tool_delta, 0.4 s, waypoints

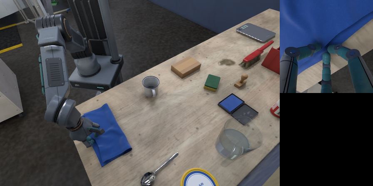R -255 644 293, 7 100 7, -68 9 -73, 14, tips 0 -22 147, 10 6 146, -10 6 146. Camera 662, -5 76 65, 100 6 0

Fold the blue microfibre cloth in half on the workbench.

R483494479500500507501t500501500i501500500m499500500
